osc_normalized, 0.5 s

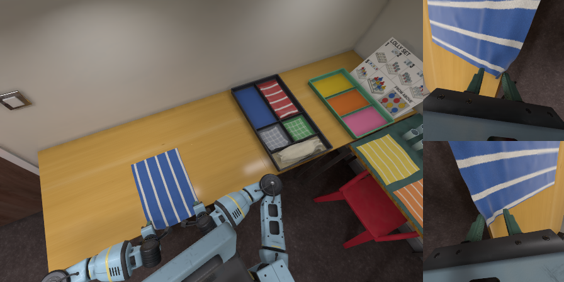R 447 -112 850, 56 0 -83, 83 -1 56, 42. L 451 118 850, 56 -1 -83, -83 0 -56, 40. Base. Camera 253 -50 1943, 41 -22 -89, -41 -91 4

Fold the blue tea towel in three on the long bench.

[-0.005, -0.004, -0.014, 0.002, -0.002, 0.002, 0.44, -0.021, 0.002, -0.016, 0.000, 0.000, 0.000, 0.56, 0.000, 0.000, 0.000]
